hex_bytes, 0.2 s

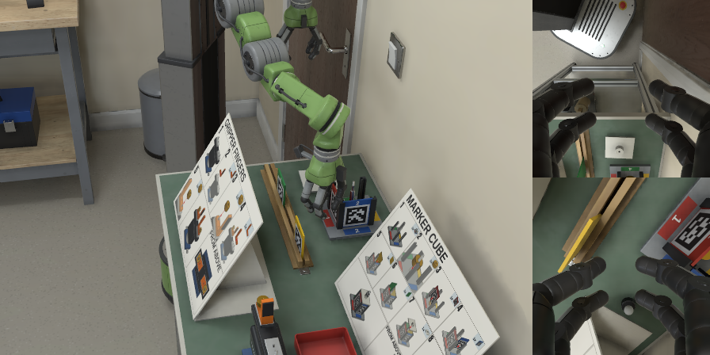R 156 1095 1339, 1 100 0, 65 -1 76, 26, tips 19 -21 146, 18 21 146, -18 21 146, -18 -21 147. L 114 984 1900, 0 100 0, 98 0 18, 49, tips 18 33 146, 18 -33 146, -18 -33 146, -18 33 146. Base. Camera 2025, 1 60 80, 100 -2 0

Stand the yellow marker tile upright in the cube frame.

85C72381680480B9B9CB78008008008008008008008008008008008008008008008008008009BD800800800800800800800800800800800800800800800
